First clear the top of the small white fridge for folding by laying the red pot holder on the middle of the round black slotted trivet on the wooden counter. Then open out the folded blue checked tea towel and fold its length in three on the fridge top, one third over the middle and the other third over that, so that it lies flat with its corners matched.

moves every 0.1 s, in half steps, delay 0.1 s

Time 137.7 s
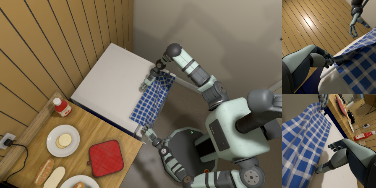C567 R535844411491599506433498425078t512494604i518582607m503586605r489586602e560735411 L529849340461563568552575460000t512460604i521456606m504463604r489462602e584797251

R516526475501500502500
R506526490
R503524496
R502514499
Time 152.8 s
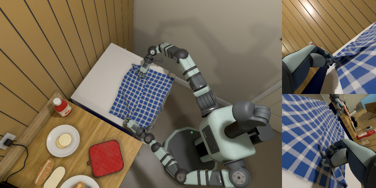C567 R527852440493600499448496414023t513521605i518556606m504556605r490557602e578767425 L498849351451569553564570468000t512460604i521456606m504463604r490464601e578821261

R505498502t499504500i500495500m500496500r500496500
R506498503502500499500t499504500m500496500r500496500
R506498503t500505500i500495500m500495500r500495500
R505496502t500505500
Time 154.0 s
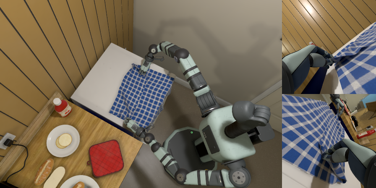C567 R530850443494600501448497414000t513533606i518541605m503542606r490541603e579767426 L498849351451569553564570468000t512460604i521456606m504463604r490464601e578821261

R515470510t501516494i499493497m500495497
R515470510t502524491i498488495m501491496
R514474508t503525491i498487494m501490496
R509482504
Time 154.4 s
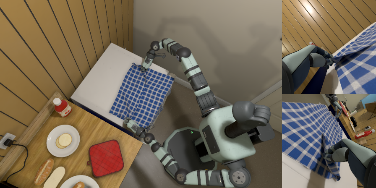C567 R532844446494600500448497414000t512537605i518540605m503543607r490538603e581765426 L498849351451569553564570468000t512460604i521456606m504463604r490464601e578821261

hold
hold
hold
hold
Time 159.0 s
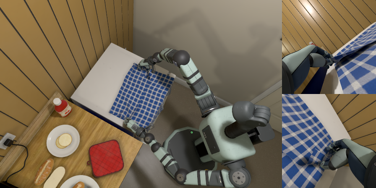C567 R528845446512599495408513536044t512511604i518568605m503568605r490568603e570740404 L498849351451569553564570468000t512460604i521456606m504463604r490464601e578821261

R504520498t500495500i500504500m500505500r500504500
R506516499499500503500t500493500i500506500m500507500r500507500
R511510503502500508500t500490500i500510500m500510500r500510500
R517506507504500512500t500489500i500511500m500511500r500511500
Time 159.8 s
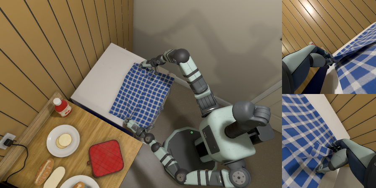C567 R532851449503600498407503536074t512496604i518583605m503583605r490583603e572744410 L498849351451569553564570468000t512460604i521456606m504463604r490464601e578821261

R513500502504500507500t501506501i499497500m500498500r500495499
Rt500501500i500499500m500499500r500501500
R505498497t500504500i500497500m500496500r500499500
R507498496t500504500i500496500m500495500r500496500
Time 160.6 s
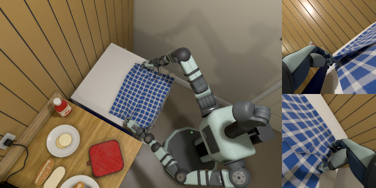C567 R534852449498600501407498536062t513503605i517576605m503577605r490577602e574745411 L498849351451569553564570468000t512460604i521456606m504463604r490464601e578821261

R505498497t500504500i500496500m500495500r500495500
R507498496t500504500i500496500m500495500r500495500
Ri500495500m500495500r500495500
R505496497t500504500i500495500m500495500r500495500
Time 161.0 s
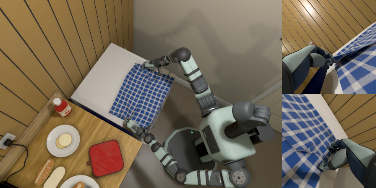C567 R535852449498600501407498536052t513507605i517572605m503571605r490571602e574744411 L498849351451569553564570468000t512460604i521456606m504463604r490464601e578821261

Ri500496500
R504498498t500504500i500497500
Rt500505500i500497500m500498500r500496500
Rt501512498i500493499m500496499r500494500
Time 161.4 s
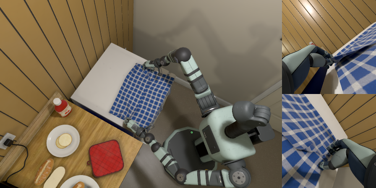C567 R536851449498600501407498536043t513511605i517567605m503566605r490567602e574744411 L498849351451569553564570468000t512460604i521456606m504463604r490464601e578821261

Rt501517497i500490499m500494499r500493500
Rt501512498i500492499m500494499r500494500
Rt500506499i500495499m500495499r500494500
Rt500500501m500496500r500494500
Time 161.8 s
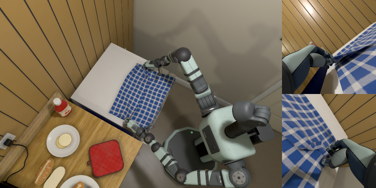C567 R536852449498600501407498536022t514525603i517558605m503561604r490560602e574744411 L498849351451569553564570468000t512460604i521456606m504463604r490464601e578821261

Rt499497501i500499500r500495500
Rt499496501i500500501r500496500
Rm500499501r500497500
hold
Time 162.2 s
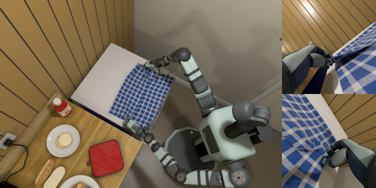C567 R536852449498600501407498536020t513524603i517556604m503557604r490554602e574744411 L498849351451569553564570468000t512460604i521456606m504463604r490464601e578821261

Rm500499500r500498500
hold
Rt500499501m500499500
hold
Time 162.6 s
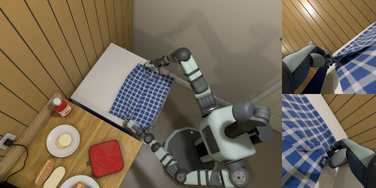C567 R536852449498600501407498536022t513522604i517556605m504556605r490552602e574744411 L498849351451569553564570468000t512460604i521456606m504463604r490464601e578821261

hold
Ri500499500m500499500r500499500
Rr500498500
Rm500499500
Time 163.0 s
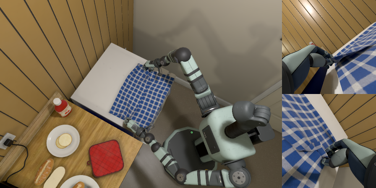C567 R536852449498600501407498536021t513521605i517556605m504555605r490551602e574744411 L498849351451569553564570468000t512460604i521456606m504463604r490464601e578821261

Rt500501500m500499500
hold
R504500498499500503500i500499500
R505502497502500508500m500499500r500499500
R507502496505502509500t500499500i500501500m500501500r500501500
R507502496503500505500t500494500i500506501m500506501r500509501
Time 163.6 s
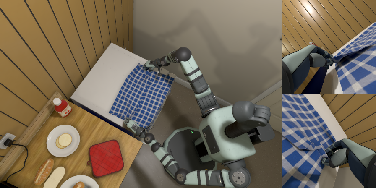C567 R536852449495600501407495536019t513522605i517555605m504554605r490549602e575745412 L498849351451569553564570468000t512460604i521456606m504463604r490464601e578821261

R507502496t500497500i500504500m500504500r500509500
R510502497t500494500i500506500m500507500r500511500
R510502497499502498500t500497501i500501500m500502500r500505499
R510502497t500492501i500504500m500505500r500506500
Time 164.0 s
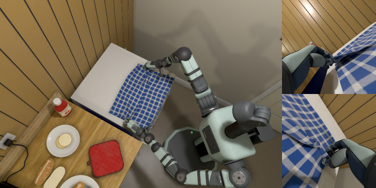C567 R537852448493600502407492536025t512522604i517559605m504559605r490558603e575745413 L498849351451569553564570468000t512460604i521456606m504463604r490464601e578821261

R510502497t500494501i500501500m500502500r500502500
R512502496t500489500i500505500m500505500r500505500
Rt501485500i500507500m500507500r500507500
Rt501480499i500510500m500510500r500510500
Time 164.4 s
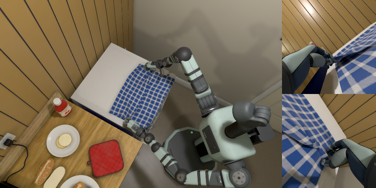C567 R538852448494600502407493536032t512518604i517562605m503563605r490563602e575745412 L498849351451569553564570468000t512460604i521456606m504463604r490464601e578821261

R504500498498498496500t501478499i500511500m500511500r500511500
R500492500496494493500t501479498i500509500m500509500r500509500
R493488495498486492500t500491499i500501500m500501500r500501500
R488490486500476496500t499502500i500501500m500501500r500501500
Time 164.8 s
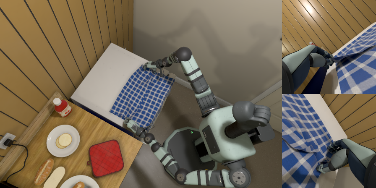C567 R538852448496600500406496535066t513496604i517575605m503575606r490575602e575744412 L498849351451569553564570468000t512460604i521456606m504463604r490464601e578821261

R490496482500476500500t499511502i500497500m500498500r500497500
Rt500518502i500494500m500496499r500495500
R503498496500496500500t500504501i500501500m500501500r500501500
Rt500501500i501500500m500499500r500502500
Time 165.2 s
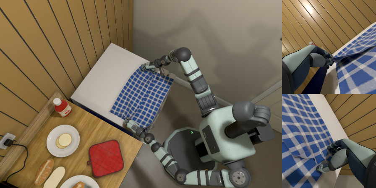C567 R536851445498600500402498521059t513502605i517573605m503574605r490573602e574744412 L498849351451569553564570468000t512460604i521456606m504463604r490464601e578821261

Ri500505500m500503500r500504500
hold
R502498499i500502500
R500498500
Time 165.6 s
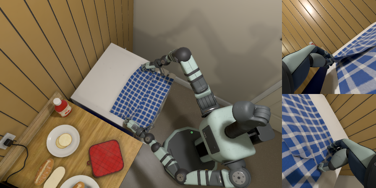C567 R536851445498600500402498521059t513503605i517575606m503575605r490576602e574744412 L498849351451569553564570468000t512460604i521456606m504463604r490464601e578821261

hold
hold
hold
R500498500498500488500
R498500501496500475500
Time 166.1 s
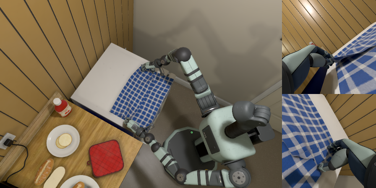C567 R536851445498600500402498521060t513503605i518575606m503576605r490576602e574744412 L498849351451569553564570468000t512460604i521456606m504463604r490464601e578821261

R497502499495500478500
R499502498496500484500
R496500502
R491498505
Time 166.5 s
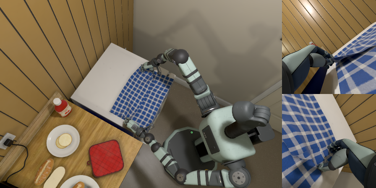C567 R535851446513599497403514521060t513503605i518575606m503575605r490576602e570744408 L498849351451569553564570468000t512460604i521456606m504463604r490464601e578821261

R486500508
R481500510
R474498514
R470498516
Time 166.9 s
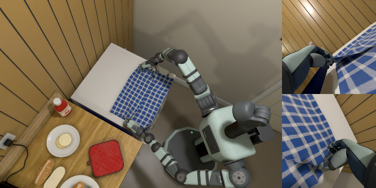C567 R532851447514599496403515521059t513503605i518575606m503575605r490576602e570746409 L498849351451569553564570468000t512460604i521456606m504463604r490464601e578821261

R470500516
R473498517m500501501
R475498516i500502500
R479498511
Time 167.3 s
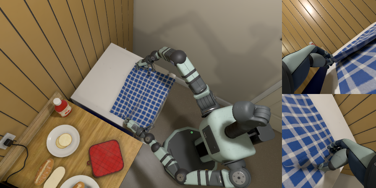C567 R525851451514599496403515521059t513503605i518575606m503575605r490576602e569749410 L498849351451569553564570468000t512460604i521456606m504463604r490464601e578821261

R486500508
R491500505
Ri500500499
R503498501m499503500
